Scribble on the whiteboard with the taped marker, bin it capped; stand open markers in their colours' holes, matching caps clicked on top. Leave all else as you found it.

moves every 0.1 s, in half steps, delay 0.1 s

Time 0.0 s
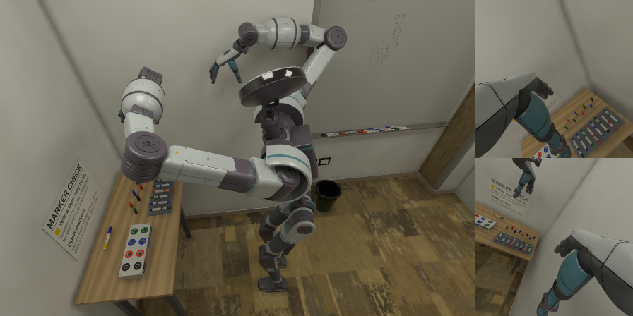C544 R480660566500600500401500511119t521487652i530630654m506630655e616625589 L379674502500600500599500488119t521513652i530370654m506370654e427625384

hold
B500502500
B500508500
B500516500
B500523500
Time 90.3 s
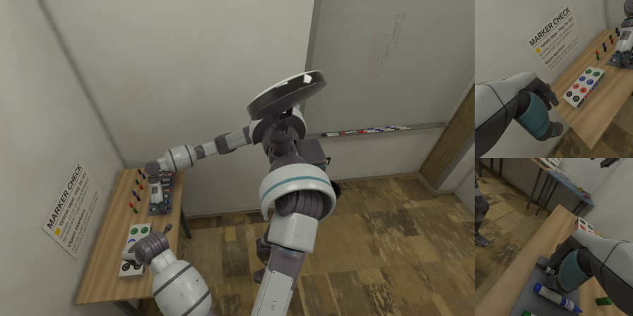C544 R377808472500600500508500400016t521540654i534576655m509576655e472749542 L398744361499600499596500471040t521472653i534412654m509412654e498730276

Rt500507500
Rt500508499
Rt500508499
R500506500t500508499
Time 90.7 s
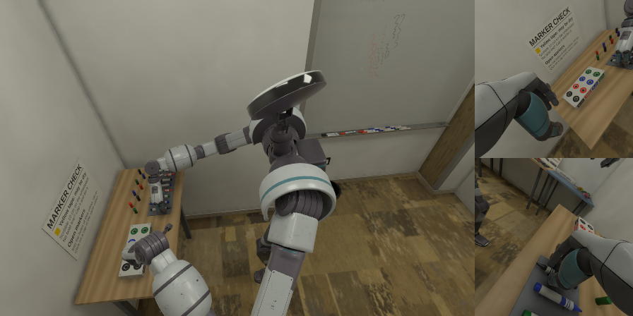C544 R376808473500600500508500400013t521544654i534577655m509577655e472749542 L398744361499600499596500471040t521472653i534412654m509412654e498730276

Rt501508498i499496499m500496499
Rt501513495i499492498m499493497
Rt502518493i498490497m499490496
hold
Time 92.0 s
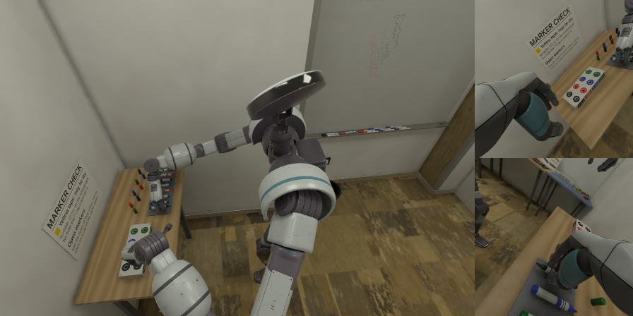C544 R377803472500600500508500400009t521546653i534575655m509575654e472748543 L398743361499600499596500471040t521472653i534412654m509412654e498730276

hold
hold
R500478500497504497500t502516495i499492498m500492497 L500520500
R498454501493508492500t501514495i499493498m500493497 L497540499
R496440501487514484500t501513496i499494498m500494498 L497550499
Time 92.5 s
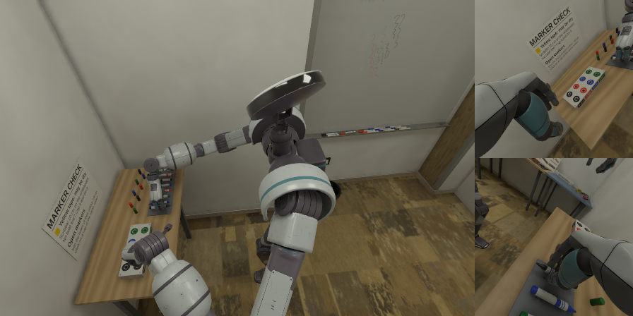C544 R377802472501600499507499400009t521546653i534575655m509575654e472748543 L397745361499600499596500471040t521472653i534412654m509412654e499730276

R495436498481520479500t501512496 L497546499502500499500
R491440488480522478500t501511497i499495498m499495498 L499530498
R489446477480522476500
R485456461478524476500i499495499 L500500500
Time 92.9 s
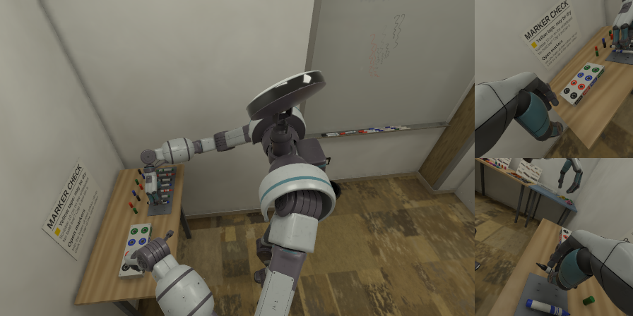C544 R376788471513598486493487401009t521545653i534575655m509576655e470746544 L397754361500600500596500471040t521472653i534412654m509412654e502733277

R483468451478524476500t501511497
R481480445478522476500t501510497
R479486442479522478500
R479494440479522478500
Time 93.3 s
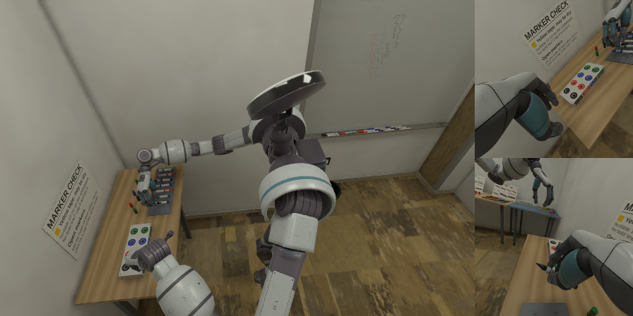C544 R373780460526591467473474407010t521545654i534575655m509575655e467749537 L397754361500600500596500471040t521472653i534412654m509412654e502733277

R481496441479524478500
R483498440479524478500m500496498
R480500439479524480500
R480500439479524478500
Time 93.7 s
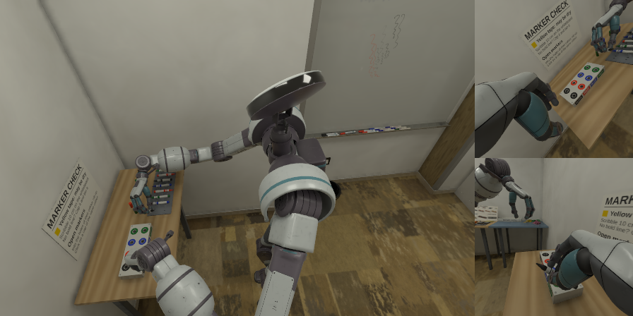C544 R369778447534579449453467418009t521545654i534575655m509575655e466754528 L397754361500600500596500471040t521472653i534412654m509412654e502733277

R482500438479522478500e508524465
R482500438479522478500
R483500440480524478500
R485502439480524478500
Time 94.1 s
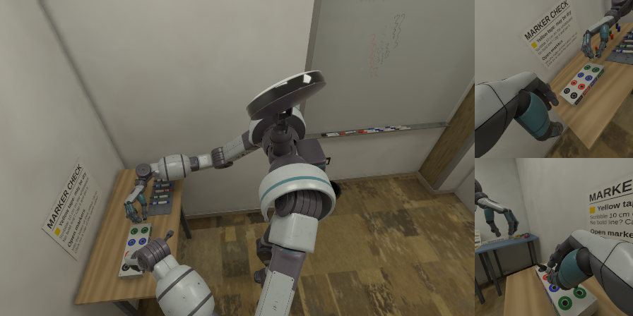C544 R364776432536563432435465433010t521545654i534575655m509576654e467759520 L397754361500600500596500471040t521472653i534412654m509412654e502733277

R484500437479524480500
R484500437479524480500
R484502437479524478500
R484500437479524478500
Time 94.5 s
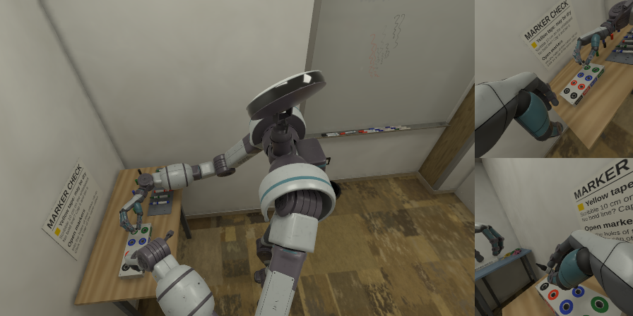C544 R361776418533546417419469450010t521545654i534575655m509576654e470766510 L397754361500600500596500471040t521472653i534412654m509412654e502733277

R486502437479524478500
R485500435479526478500
R485502435480526478500
R485506435481524479500e522522453
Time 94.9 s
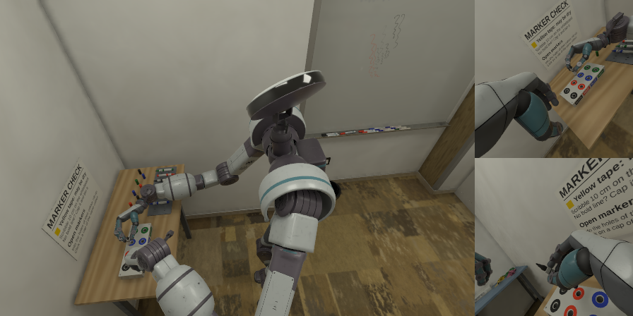C544 R357774404524526407407478470009t521545654i534575655m509576654e474772499 L397754361500600500596500471040t521472653i534412654m509412654e502733277

R488510436479524480500
R491524443479524478500
R492536452480524478500
R497538471485518484500
